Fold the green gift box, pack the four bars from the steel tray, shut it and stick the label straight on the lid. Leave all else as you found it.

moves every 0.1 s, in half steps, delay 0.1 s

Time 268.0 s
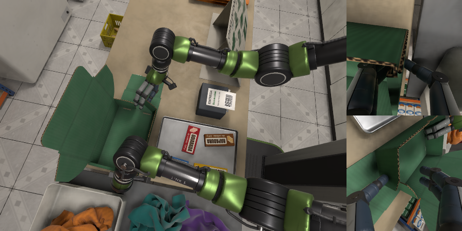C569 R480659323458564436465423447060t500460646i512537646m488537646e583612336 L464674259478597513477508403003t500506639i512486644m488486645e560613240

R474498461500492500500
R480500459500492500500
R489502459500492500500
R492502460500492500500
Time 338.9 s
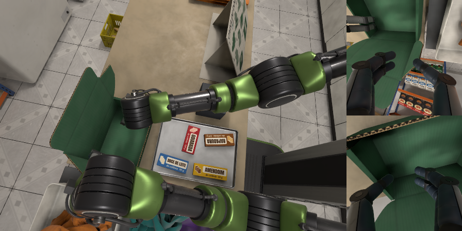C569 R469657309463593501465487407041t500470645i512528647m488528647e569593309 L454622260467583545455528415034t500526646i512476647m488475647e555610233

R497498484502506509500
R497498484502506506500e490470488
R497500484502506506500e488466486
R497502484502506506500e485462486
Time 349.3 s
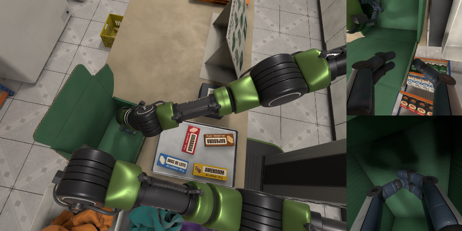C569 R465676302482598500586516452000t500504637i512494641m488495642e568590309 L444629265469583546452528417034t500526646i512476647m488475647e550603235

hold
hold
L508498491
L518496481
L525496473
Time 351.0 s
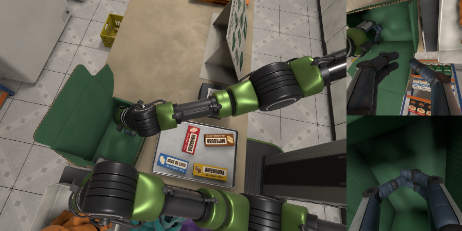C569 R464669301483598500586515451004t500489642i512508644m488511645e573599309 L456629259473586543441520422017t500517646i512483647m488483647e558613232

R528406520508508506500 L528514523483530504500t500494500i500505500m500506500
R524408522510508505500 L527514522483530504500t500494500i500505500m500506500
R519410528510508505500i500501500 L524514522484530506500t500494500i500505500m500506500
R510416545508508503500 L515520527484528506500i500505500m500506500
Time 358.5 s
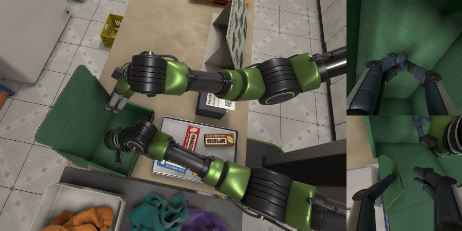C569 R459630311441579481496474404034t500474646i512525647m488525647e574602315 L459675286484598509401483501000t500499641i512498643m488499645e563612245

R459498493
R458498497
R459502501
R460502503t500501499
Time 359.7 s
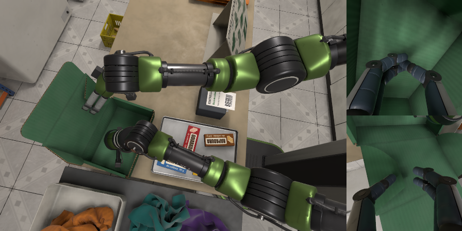C569 R445629310437575480490467406032t500475645i512525647m488525647e564584315 L459675286484598509401483501000t500499641i512498643m488499645e563612245

R515500495
R528500492t500498500
R539500496
R544500505
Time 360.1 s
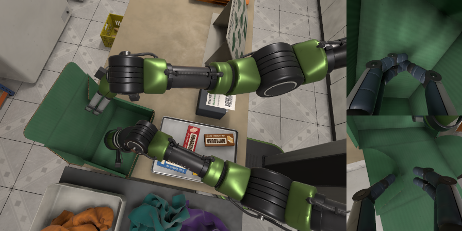C569 R449628309437575480490468406034t500474646i512525647m488525647e566588314 L459675286484598509401483502000t500499641i512498643m488499645e563612245

R541500514
R537500521
R532498525
R528498529
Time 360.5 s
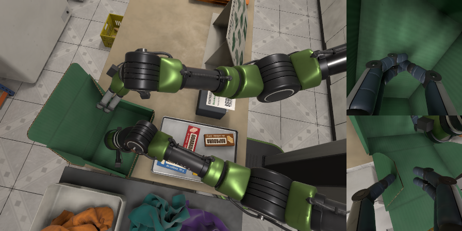C569 R456628312437575480490467406035t500473646i512525647m488525647e572599316 L459675286484598509401483502000t500499641i512498643m488499645e563612245

R520498533t500501500
R517502535
R512502535
R510504536
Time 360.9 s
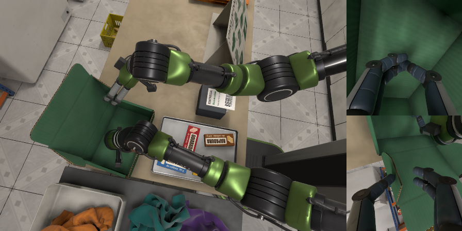C569 R460627318437575480491467406034t500474646i512525647m488525647e575604318 L459675286484598509401483502000t500499641i512498643m488499645e563612245

R509502535
R509502532
R506502522
hold
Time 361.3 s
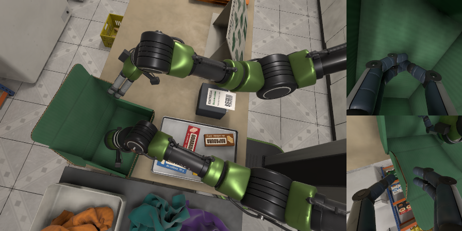C569 R462628324437575480491467406034t500474646i512525647m488525647e577606321 L459675286484598509401483501000t500499641i512498643m488499645e563612245

hold
hold
hold
R513490497507492499500
R529480494514484498500
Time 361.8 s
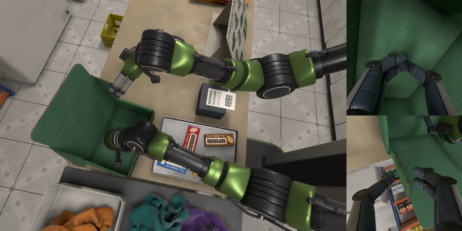C569 R462628324437575480491468406034t500474646i512525647m488525647e577606322 L459675286484598509401483501000t500499641i512498643m488499645e563612245

R536472490519480497500
R535470488520478496500
R522468489520476496500
R509470489523472496500
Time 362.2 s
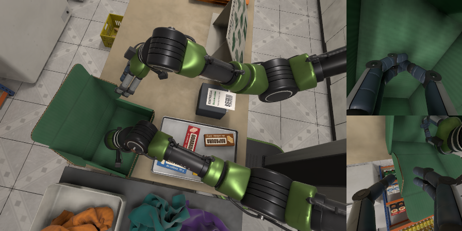C569 R469622322441579481502479402034t500474646i512525647m488525647e580609321 L459675286484598509401483502000t500499641i512498643m488499645e563612245

R501470489524472495500
R501468489526472496500
R501466492526472496500
R502466493526472496500
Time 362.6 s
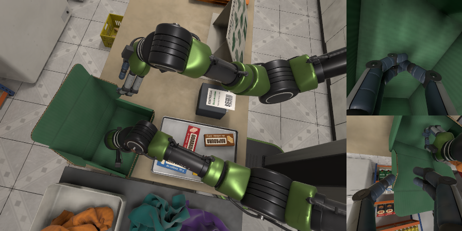C569 R470617320446583484519493402034t500474646i512525647m488525647e579609319 L459675286484598509401483502000t500499641i512498643m488499645e563612245

R502466496524472495500
R499468493523470496500
R488468489526470496500
R476466484526470496500
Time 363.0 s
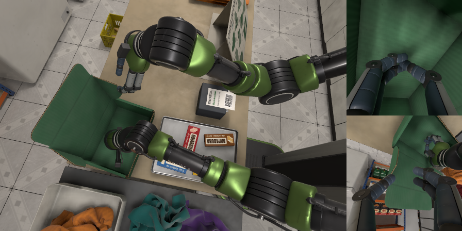C569 R470610319451586488537508407034t500474646i512525647m488525647e578607317 L459675286484598509401483502000t500499641i512498643m488499645e563612245

R467464481527470495500
R467464481526468496500
R467462481527468498500
R469460479527468498500
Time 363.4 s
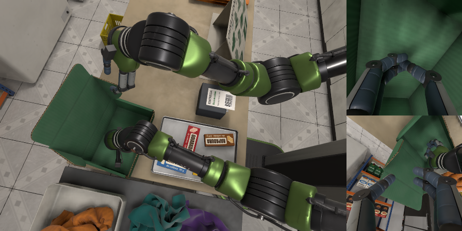C569 R465604316455589493554521419034t500474646i512525647m488525647e574601315 L459675286484598509401483501000t500499641i512498643m488499645e563612245

R467458481529468496500
R464460483527468495500
R453478498526468496500
R444500514526470496500
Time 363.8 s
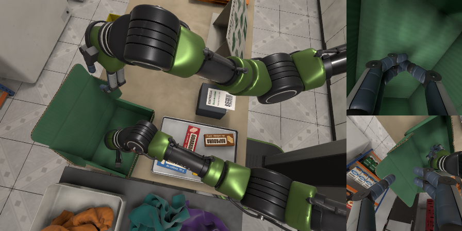C569 R459596313459591501570532436034t500474646i512525647m488525647e569594312 L459675286484598509401483502000t500499641i512498643m488499645e563612245

R436512527527470498500
R435514529527468498500
R435514529527468498500
R437518528526470496500
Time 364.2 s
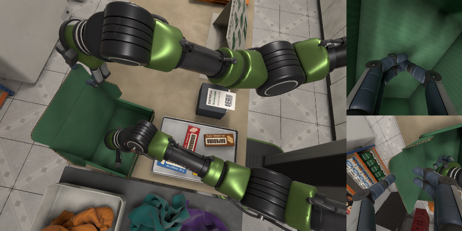C569 R448598317460591508581540457034t500474646i512525647m488525647e565586314 L459675286484598509401483501000t500499641i512498643m488499645e563612245

R456528522517480498500
R476536512
R494538505501496502500
R500530503
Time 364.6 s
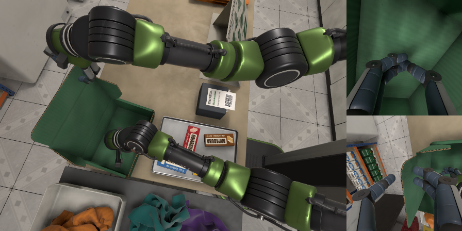C569 R441602320460591513586542471034t500474646i512525647m488525647e562579316 L459675286484598509401483501000t500499641i512498643m488499645e563613245

R503524500
R504520499
hold
hold
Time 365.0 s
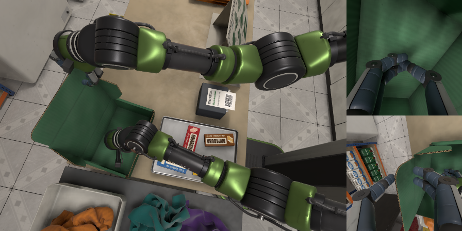C569 R442606320459591513586542471034t500474646i512525647m488525647e563582316 L459675286484598509401483502000t500499641i512498643m488499645e563613245

R500504500
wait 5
R498504501
hold
hold
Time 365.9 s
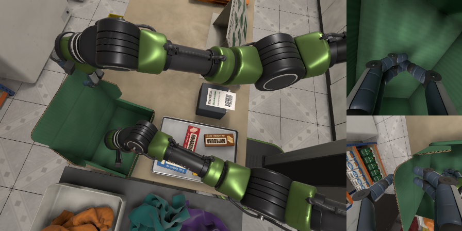C569 R442607320459591513586542471034t500474646i512525647m488525647e563583316 L459675286484598509401483502000t500499641i512498643m488499645e563613245

hold
R517500496
R536500490
R548498485
R551498485
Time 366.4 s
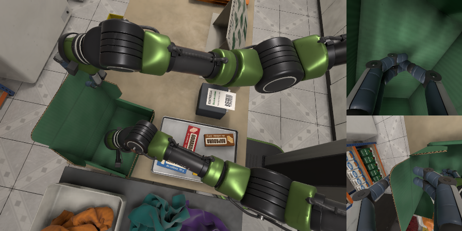C569 R445607319459591512586542471034t500474646i512525647m488525647e565587316 L459675286484598509401483501000t500499641i512498643m488499645e563613245

R551498485
R548498485
R542498487
R536498490
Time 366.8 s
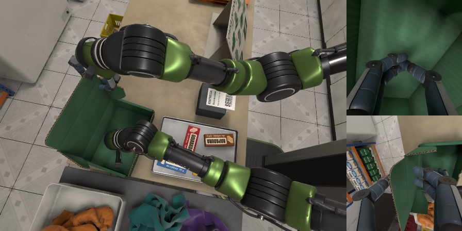C569 R454606316459590512586543471034t500474646i512525647m488525647e571597314 L459675286484598509401483502000t500499641i512498643m488499645e563613245

R523500493
hold
Rt500501500
hold
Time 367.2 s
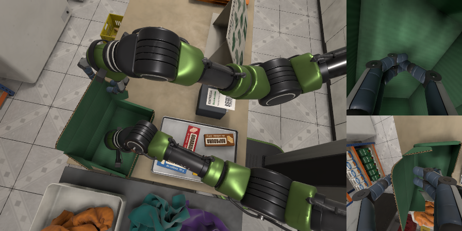C569 R459606315459590512586543471034t500473646i512525647m488525647e573601314 L459675286484598509401483502000t500499641i512498643m488499645e563612245

Rt500502499
Rt500501499i500496500m500496500
Rt500501500i500495500m500495500
Rt500500501i500495500m500495500
Rt500499500i500495500m500495500
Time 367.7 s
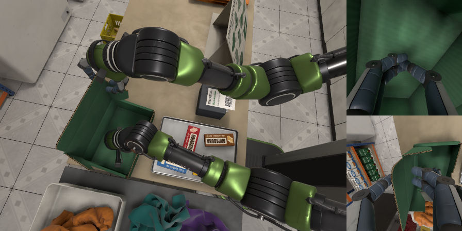C569 R459606315460591513586542471031t500473646i512521647m488521647e573601314 L459675286484598509401483502000t500499641i512498643m488499645e563612245

Rt500500499i500495500m500495500
Rt500501499i500495500m500495500
Rt500501500i500495500m500495500
Rt500500501i500495500m500495500
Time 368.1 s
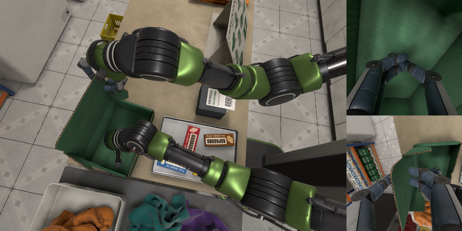C569 R459606315460591513586542471026t500472645i512516647m488516647e573601314 L459675286484598509401483502000t500499641i512498643m488499645e563612245

Rt500499500i500495500m500495500
Rt500500499i500495500m500495500
Rt500501500i500495500m500495500
Rt500501500i500494500m500495500
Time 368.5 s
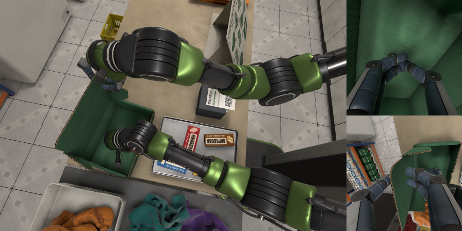C569 R459606315460591513586542471022t500471645i512510647m488510647e573601314 L459675286484598509401483502000t500499641i512498643m488499645e563612245

Rt500501500i500495500m500495500
Rt500506498i500496498m500496498
Rt500515495i500491495m500491495
Rt500523491i500486491m500486491
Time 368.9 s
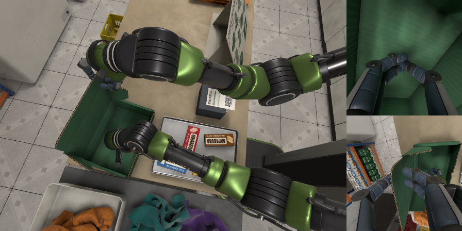C569 R459606315460591513586542471013t500474645i512504646m488504646e573601314 L459675286484598509401483502000t500499641i512498643m488499645e563612245

Rt500521491i500487492m500487492
Rt500517493i500488494m500488494
Rt500516494m500489495
hold
Ri500487494m500488495
Rt500517493m500487494
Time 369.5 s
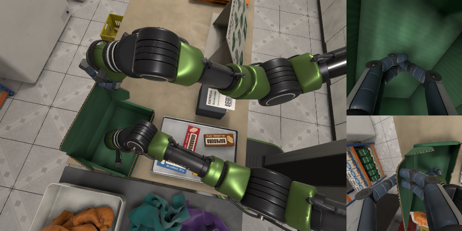C569 R459606315460591512586542471000t500483642i512499643m488498643e573600314 L459675286484598509401483502000t500499641i512498643m488499645e563613245

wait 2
R500502500504500507500
R500504500505500515500
R500504500507500520500
R499506498508500522500
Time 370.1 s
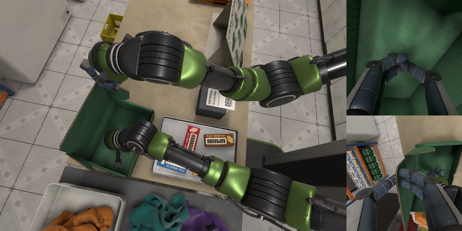C569 R459606315455588514584547472000t500483643i512498644m488498643e575602313 L459675286484598509401483502000t500499641i512498643m488499645e563612245

R499506498508500525500
R500508500509500529500
R498512501511500531500t500519491i500487493
R498514501511500531500
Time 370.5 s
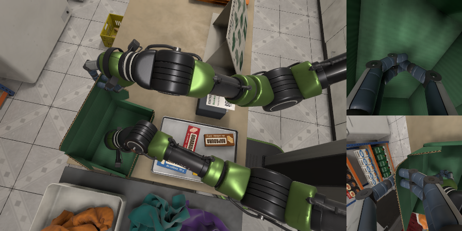C569 R459606315442579519575561475000t500482643i512498643m488498643e580609313 L459675286484598509401483502000t500499641i512498643m488499645e563612245

R497518503509500529500
R496520501508500525500
R494522502508500522500
R493524501507500518500t500522490i500489494m500489494
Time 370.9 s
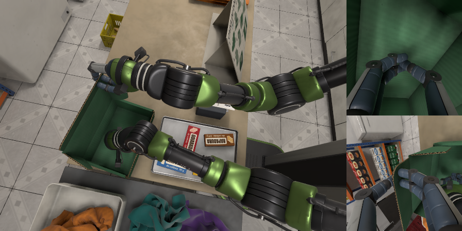C569 R459608315429567523563574479000t500481644i512497643m488497643e587616313 L459675286483598509401483502000t500499641i512498643m488499645e563612245

hold
Ri500490495m500491495
hold
hold
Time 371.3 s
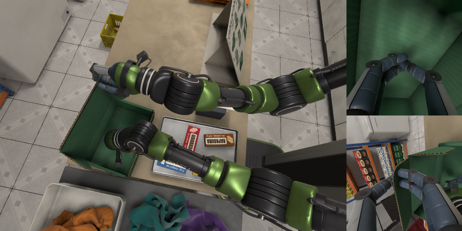C569 R459608315425561524558579481000t500481644i512497643m488497643e590618313 L459675286483598509401483502000t500499641i512498643m488499645e562612245

R502522499500500500500
R506528498500500503500
R507530496
R506530498
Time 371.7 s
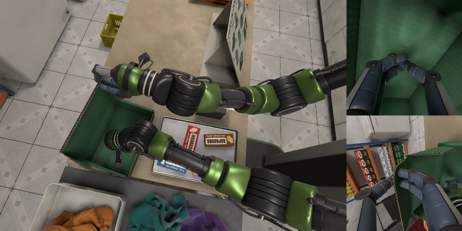C569 R460609315424560524557580481000t500481643i512496643m488496642e591619313 L459675286483598509401483502000t500499641i512498643m488499645e562612245

R500530500 L506530498500500497500
R497528500500500497500
hold
hold
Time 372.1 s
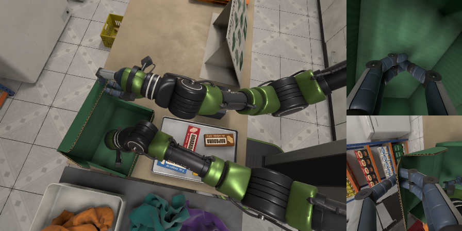C569 R461612314423559525556580481000t500483642i512497643m488497643e593620313 L459675286483598509402483502000t500499641i512498643m488499645e563612245

hold
hold
R500518500
R504524499
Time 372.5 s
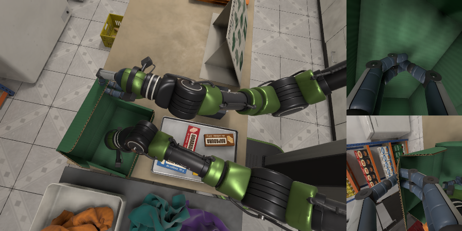C569 R461612314423559525556580481000t500483642i512497644m488497643e593620313 L459675286483598509402483502000t500499641i512498643m488499645e563612245

R504530499
R503530500t500519492i500488493m500489494
hold
R498518501
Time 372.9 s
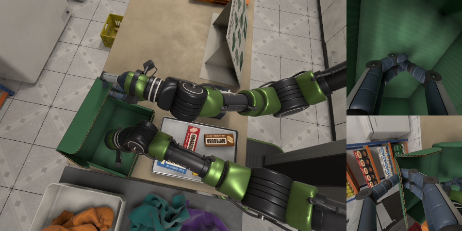C569 R462615314423559524556580481000t500484642i512498644m488498644e594622313 L459675286483598509402483502000t500499641i512498643m488499645e563612245

hold
Rt500517493i500487492m500487493
hold
R498512501t500513495i500490494m500490495
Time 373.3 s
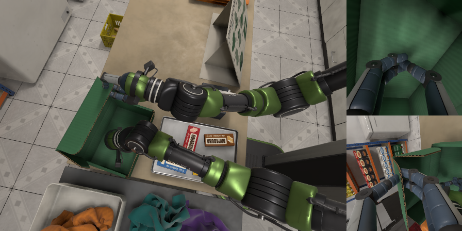C569 R462616314423559524556580481000t500484642i512498644m488498644e595622313 L459675286483598509402483502000t500499641i512498643m488499645e563612245

R507518499498500494500t500505498i500496498m500497498
R515526495496500490500t500499500i500501500m500501500
R513530497496498483500t500498500i500502500m500502500
R507532499496498480500t500497500i500503500m500503500
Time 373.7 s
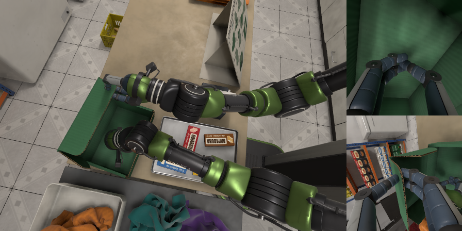C569 R464618313425562524559579480001t500482642i512500645m488500645e596623313 L459675286483598509401483502000t500499641i512498643m488499645e563612245

R500532503494496478500t500497500i500504500m500504500
R495534504494496481500t500487502i500520501m500521501
R491534505494494481500t500484503i500522502m500521502
R490534506494494481500t500484503m500518502
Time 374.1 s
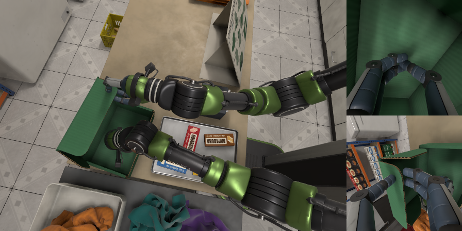C569 R465622313432570520567571480022t500472643i512511645m488511645e595622314 L459675286483598509401483502000t500499641i512498643m488499645e563612245

R485532507496494483500t500489502i500509501
R481530509495494485500i500504500
R474530509495496488500
R471530509496498490500t500502501m500501500
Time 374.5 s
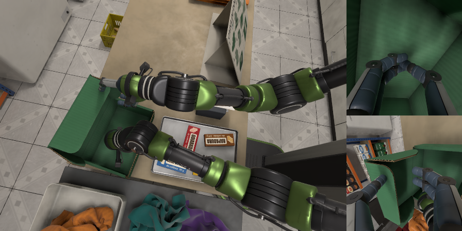C569 R463627314438576516574564481050t500457646i512524646m488524647e592620315 L459675286483598509401483502000t500499641i512498643m488499645e563612245

R471530509498500491500t500505500
R474528509499500493500t500507500
Rt500508500
R490514504499500496500t500509500
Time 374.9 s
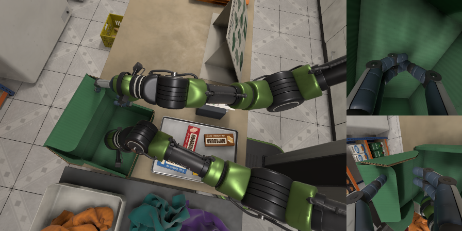C569 R458630316440579515576562480049t500458646i512524646m488524647e588617316 L459675286483598509401483502000t500499641i512498643m488499645e563612245

Rt500508500
Rt500507500
hold
L506530498
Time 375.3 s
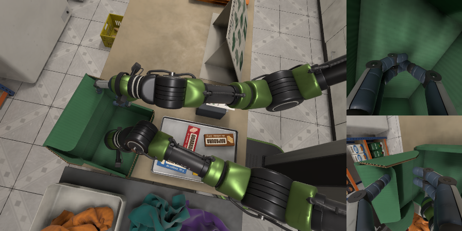C569 R457631316441579515577561480041t500466646i512524646m488524647e587616316 L459675286483598509401483502000t500499641i512498643m488499645e563612245

Rt500502499
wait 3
Rt500499500
hold
R498504501
R506498500
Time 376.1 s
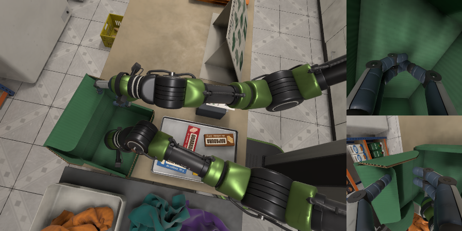C569 R458631316441579515577561480041t500466645i512524646m488524647e587616316 L458675286483598509401483502000t500499641i512498643m488499644e563612245

R514488498t500499501
R523478496
R526472493
R519466494t500499500
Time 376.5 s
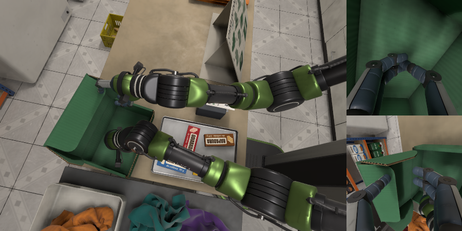C569 R460629315441579515577561480042t500465646i512524646m488525647e588617316 L458675286483598509401483502000t500499641i512498643m488499644e563612245

R512464495
R502464499
R494464500
R487466503
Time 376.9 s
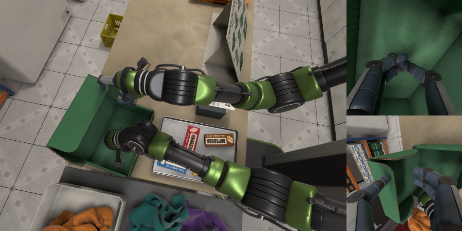C569 R463622314441580514577561480043t500464646i512524646m488525647e589618315 L458675286483598509401483502000t500499641i512498643m488499644e563612245

R483466504
R479470510
R476474512t500502500
R481484511t500504500
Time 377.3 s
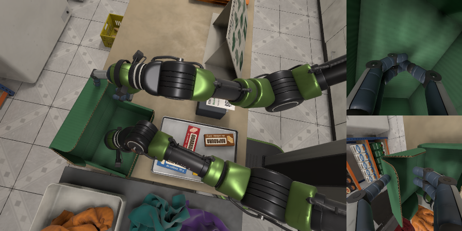C569 R461616315441580514577560480043t500464646i512524646m488525647e585614315 L458675286483598509401483502000t500499641i512498643m488499644e563613245

Rt500506500
R496498501t500507500
Rt500506500
Rt500504500
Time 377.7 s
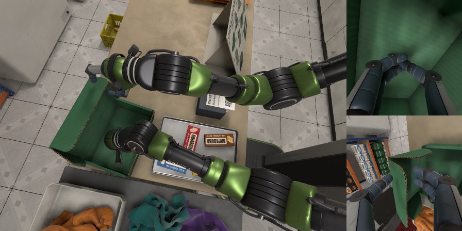C569 R458614316441580514577560480037t500470646i512524646m488525647e583612315 L458675286483598509401483502000t500499641i512498643m488499644e563613245

R500502500 L506528498t500484490m500515492
R509498498 L506514498t500492495i500505498m500508496
R519494494 L506496498t500510501i500490502m500491500
R526490491 L506476498t500523504i500479504m500482502
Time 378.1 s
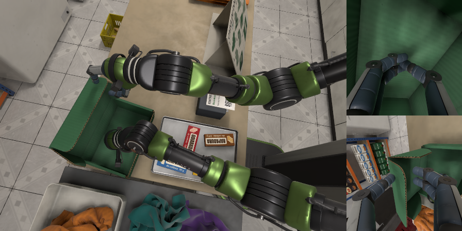C569 R459614316442580514577560480034t500474646i512524646m488525647e584613315 L459675286484598509401483502000t500500642i512498643m488499644e563613245

R532488491 L507456496503500500500t500524504i500478504m500481502
R542492487497502497500 L511432485511496504500i500482503m500482502
R549500484498502494500 L515416471519490507500i500492501
R551508480496502493500 L516408460526486509500
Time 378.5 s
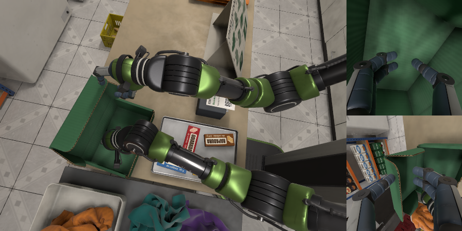C569 R465613314442580514578559479034t500474646i512524646m488525647e587616315 L459667285483598512401483500029t500524645i512477647m488479646e565616243

R548512479495502491500 L517410459528486511500
R535508486 L514436470521490506500
hold
hold
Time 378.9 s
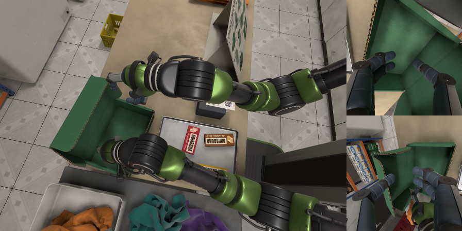C569 R472614311446583513580556477034t500474646i512524646m488525647e591619314 L462653279476594525403479489033t500525646i512475647m488475647e571622237

L501498502500500500500
hold
hold
hold
hold
